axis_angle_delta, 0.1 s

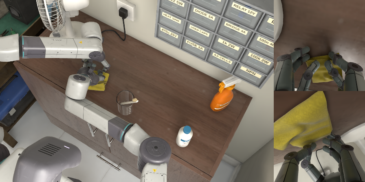R 625 308 834, 70 25 -67, -8 96 28, 15, tips 0 -16 145, 12 16 146, -12 16 146. L 646 319 817, 0 2 -100, 15 -99 -2, 49, tips 0 33 145, 12 -33 147, -12 -33 147. Camera 118 -215 1950, 41 25 -88, 53 -85 1

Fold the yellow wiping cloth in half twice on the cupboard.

right position: 0.0 0.0 -1.1; gripper: 1.5; thumb: 0.0 -0.1 0.0; index: 0.0 0.0 0.1; middle: 0.0 0.0 0.0
left position: 0.0 0.0 -0.1; rotation: 0.87 0.50 -0.06 0.2; gripper: 5.3; thumb: 0.0 0.2 0.1; index: 0.0 -0.1 0.0; middle: 0.0 0.0 0.0
